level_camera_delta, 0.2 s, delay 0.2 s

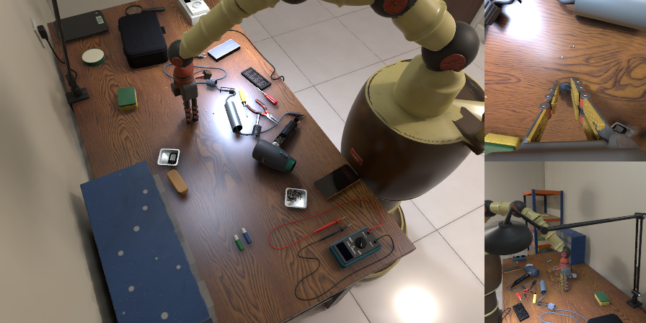R -183 999 893, -1 100 0, 48 0 -88, 26. Camera 1020, 1 82 57, 100 -1 0

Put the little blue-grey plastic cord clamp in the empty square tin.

R500496500500500500490
